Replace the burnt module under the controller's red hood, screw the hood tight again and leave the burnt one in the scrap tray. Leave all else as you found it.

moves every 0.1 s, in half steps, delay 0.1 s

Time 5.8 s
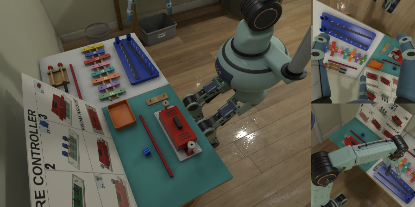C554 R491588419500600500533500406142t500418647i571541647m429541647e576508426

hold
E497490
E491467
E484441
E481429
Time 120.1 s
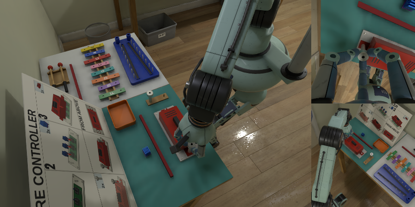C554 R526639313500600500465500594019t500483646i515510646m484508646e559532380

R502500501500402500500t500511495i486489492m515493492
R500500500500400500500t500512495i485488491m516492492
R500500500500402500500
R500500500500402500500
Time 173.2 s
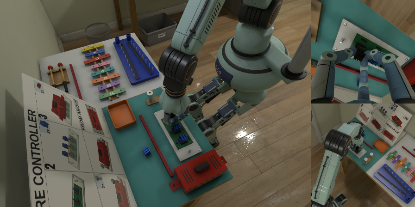C554 R513646340500600500542500409009t500477646i507505644m496505644e554527393

R500490500
R501488503
R501486503
R500484500
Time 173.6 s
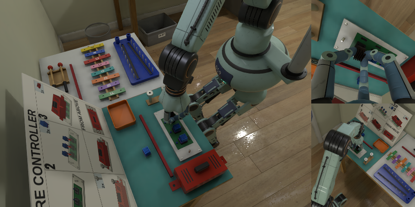C554 R513644340500600500542500409009t500477646i507505644m496505644e554526393

R500484500
R500484500500498500500
R500484500500494500500
R497486501500486500500
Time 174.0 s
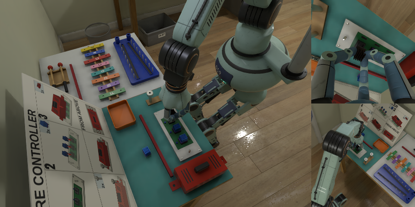C554 R513640340500600500543500410009t500477646i507505644m496505644e556524395

R492488503500480500500
R486490502500476500500
R481492503500474500500
R477496503500474500500
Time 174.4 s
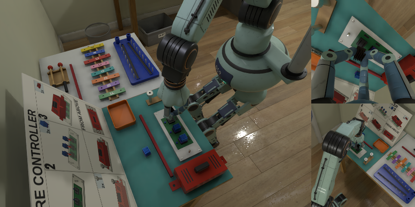C554 R511637341500600500557500418009t500477646i507505644m496505644e555524396

R472500505500472500500
R466500507502470501500
R465500510502470501500
R462500511499468502500
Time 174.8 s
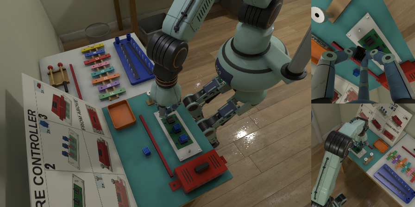C554 R504637342500600500573500432009t500477646i507505644m496505644e552526395

R460500511499468502500
R459500508500468500500
R459500508500468500500
R458500510500466500500
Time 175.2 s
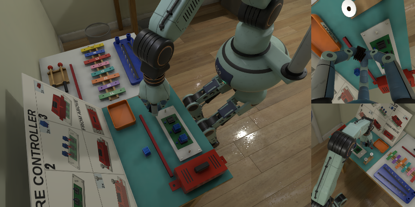C554 R497637344500600500586500449009t500477646i507505644m496505644e549528395

R456500511500466500500
R457502509499466502500
R457500509499466502500
R459500508500468500500
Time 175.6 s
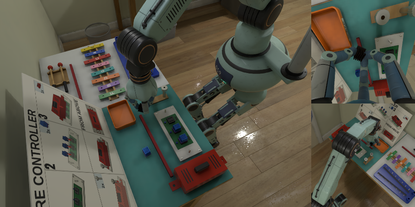C554 R486637346500600500597500476009t500477646i507505644m496505644e544532395

R459502508502468501500
R462502507502468501500
R465500509499468502500
R470498508499470502500m519485485
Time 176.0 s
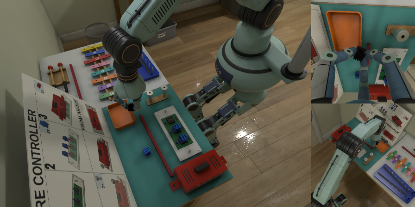C554 R477637348500600500600500501009t500477646i507505644m496505644e539536395

R473498506500470500500
R477502503500470500500
R479506502500472500500
R486510502500474500500
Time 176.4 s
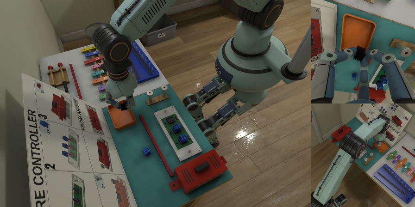C554 R472637349500600500598500521009t500477647i507505644m496505644e537538395

R492512503500476500500
R496516500499480502500
R498518499499484502500
R502520501500490500500
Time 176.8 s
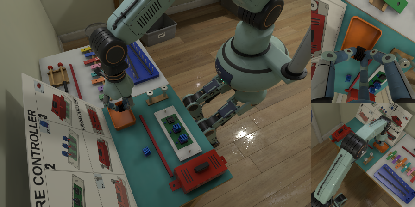C554 R470640350500600500592500540009t500477647i507505644m496505644e535541394

R502520501
R500520500
R500520500
R500520500
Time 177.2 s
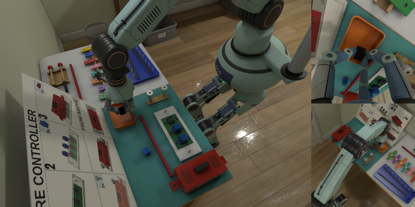C554 R470645350500600500591500542009t500477647i507505644m496505644e534543393

R500518500
R500514500
R499512502
R497510501
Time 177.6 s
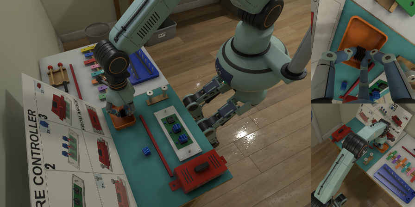C554 R470648350500600500591500542009t500477647i507505644m496505644e533544393

R498508499
hold
hold
hold
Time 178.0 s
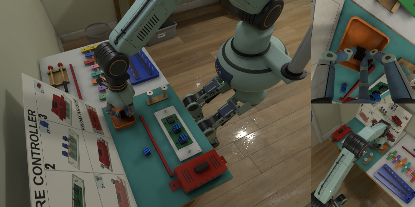C554 R470650350500600500591500542009t500477647i507505644m496505644e533545393

Rt500512495i489493493m510492493
Rt500499500i499500500m501500500
Rt500498500i502501500m498501500
Rt500497500i503502500m497502500
Rt500491499i512507500m486507500
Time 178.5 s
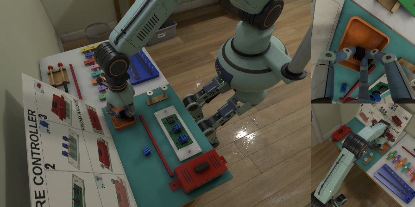C554 R470650350500600500591500542015t500473647i509506644m494506644e533545393

Rt500490499i514507501m483508501
Rt500495500i513507502m484507502
Rt500503500
Rt500506500m495502501
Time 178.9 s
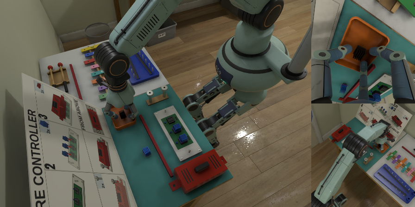C554 R470650350500600500591500542040t500465646i522513645m479513646e533545393

Rt500505500i502501501
hold
hold
hold
R500496500
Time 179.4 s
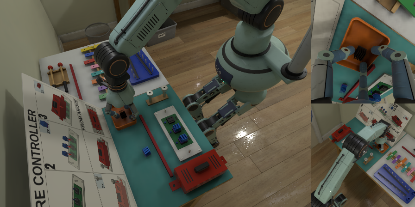C554 R470650350500600500591500542040t500471647i524514646m476515646e533545393

R500492500
R500486500
R500478500
R501470503
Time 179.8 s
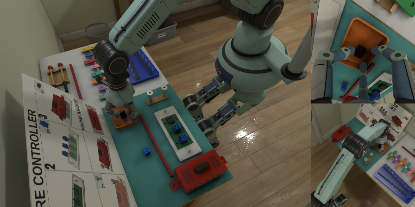C554 R470647350500600500591500542041t500471647i524514647m476515646e533544393

R501474503
hold
hold
hold
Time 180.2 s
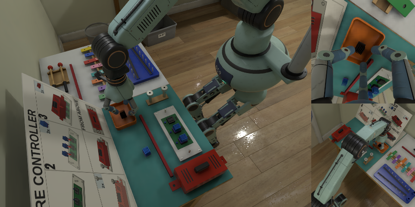C554 R470643350500600500591500542041t500471647i524514647m476515646e535542394

R501496498
R502490496
R507486490
R510482483
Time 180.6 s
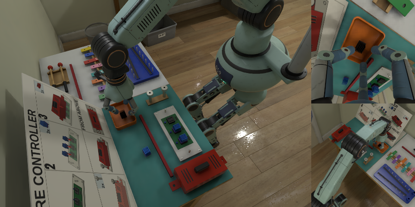C554 R471642349500600500591500542041t500471647i524514647m476515646e535541394

R514482473
R519486467
R522492460
R525498454
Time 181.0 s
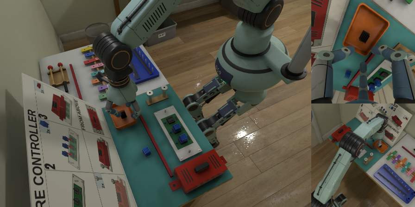C554 R475638342500600500591500542041t500471647i524514647m476515646e537541391

R527500451
R529500450500498500500
R531500450
R531500450500496500500
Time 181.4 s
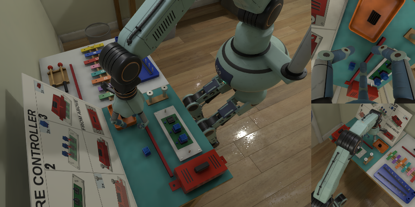C554 R481638331500600500590500543041t500471647i524514647m476515646e540542386

R530500448
R527502449498496499500
R526506452498496499500
R522510460500496500500
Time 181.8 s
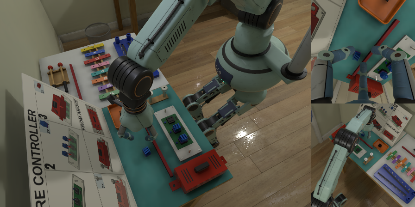C554 R486639321500600500589500545041t500471647i524514647m476515646e541544382

R522514466500496500500
R519516473500496500500
R513516482500496500500
R505514489500496500500
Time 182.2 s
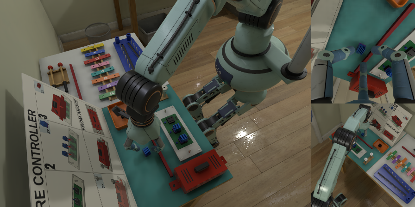C554 R491642314500600500588500548041t500471647i524514647m476515646e543547377

R502512495
R501508498498498499500
R500504500
R500500500500498500500
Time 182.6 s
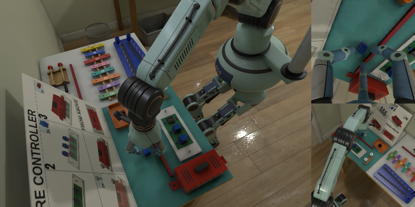C554 R491644313500600500587500550041t500471647i524514647m476515646e542549376

R500500500
hold
hold
R500504500
R498506499
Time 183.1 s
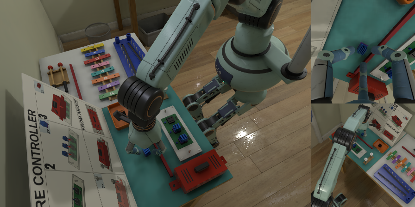C554 R491644313500600500586500550041t500471647i524514647m476515646e542549376

R498510499
R499512502
R499514502
R500514500
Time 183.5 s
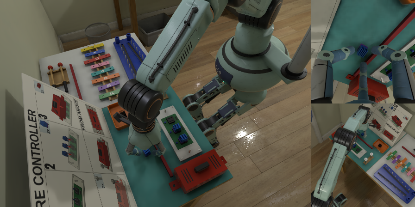C554 R491647313500600500586500550041t500471647i524514647m476515646e542550375

R500514500
R502514501
R500512500
R500508500
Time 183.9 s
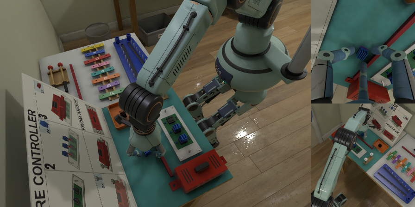C554 R491650313500600500586500550041t500471647i524514647m476515646e541551375

R500504500
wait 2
Rt500505500i496497500m503497500
hold
Rt500505500i496497500m504498500
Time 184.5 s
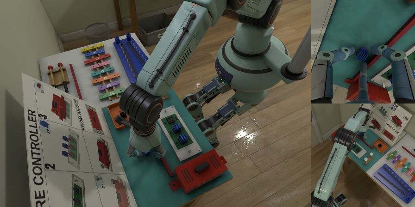C554 R491650313500600500586500550037t500474647i523513647m477513646e541552375

Rt500505500i495498500m504498500
Rt500505500i496498500m504498500
Rt500505500i495498500m504498500
Rt500505500i496497500m504498500
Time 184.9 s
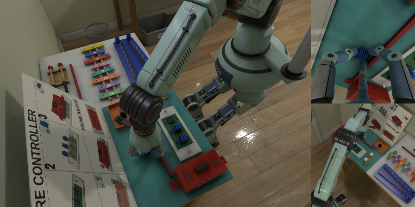C554 R491650313500600500586500550027t500479647i518511647m481511646e541552375

Rt500505500i496497500m504498500
Rt500501500i499499500m501500500
Rt500504497i493496496m505497497
Rt500508495i488493493m511493494
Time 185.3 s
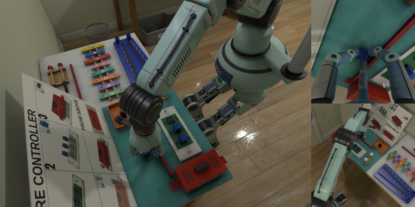C554 R491650313500600500586500550022t500482647i516509647m483510647e541552375

Rt500511495i486492492m514492493
Rm513493493
hold
hold
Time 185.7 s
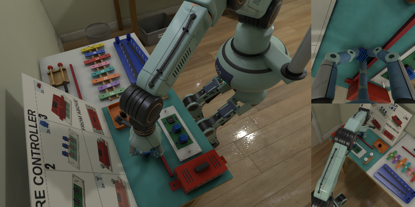C554 R491650313500600500586500550019t500483646i515509646m484509646e541552375

R500498500
R500496500
R498490499
R498484499
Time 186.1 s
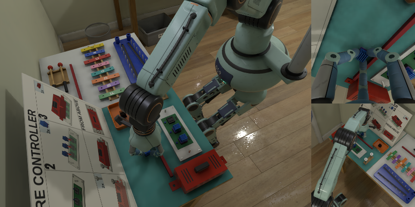C554 R491649313500600500586500550019t500483646i515509646m484509646e541551375

R500480500
R500478500
R500478500500504500500
R502476501500508500500
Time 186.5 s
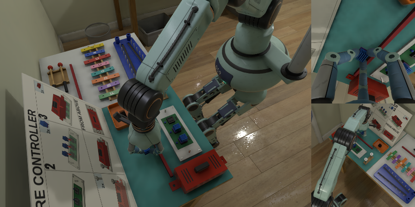C554 R491645313500600500587500549019t500483646i515509646m484509646e542549376

R504476502500514500500
R505478504500520500500
R507480510500522500500
R510482513500524500500
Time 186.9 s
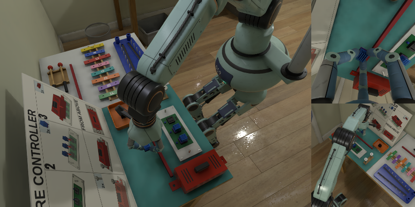C554 R492640314500600500592500539019t500483646i515509646m484509646e543547377

R511488514501526498500
R512492516501528498500
R513496519500528500500
R514496522500530500500
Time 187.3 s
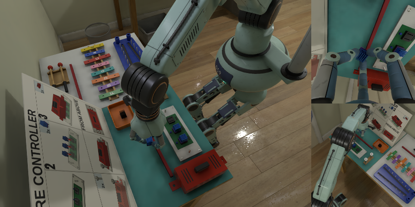C554 R494638317500600500598500520019t500483646i515509646m484509646e545543379

R518498523500530500500
R520500524500530500500
R521502527503530499500
R519500526503530499500
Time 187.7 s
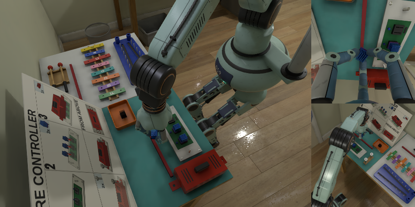C554 R499638323500600500600500494019t500483646i515509646m484509646e548536384

R519500526500532500500
R518498528500532500500
R520500529500532500500
R521500527500532500500
